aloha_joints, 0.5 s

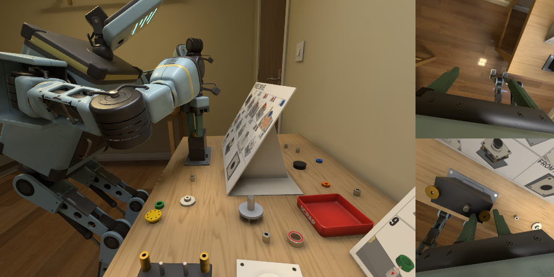R joints 111 29 -67 107 -95 108 35, 485 -114 116, 0 1 -100, 64 -77 -1, 37. L joints 136 66 -74 109 105 -114 47, 448 363 248, 0 0 -100, 0 -100 0, 110. Torso joints 304. Base. Camera 570 -757 297, -6 95 -30, 100 5 -5
[2.379, 1.152, -1.287, 1.897, 1.832, -1.996, 0.814, 1.00, 1.946, 0.509, -1.170, 1.868, -1.662, 1.893, 0.610, 0.34, 0.304, 0.000, 0.000, 0.000]

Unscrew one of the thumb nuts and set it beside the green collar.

[2.379, 1.152, -1.287, 1.897, 1.832, -1.996, 0.814, 1.00, 1.946, 0.509, -1.170, 1.869, -1.662, 1.893, 0.610, 0.23, 0.304, 0.000, 0.000, -0.001]
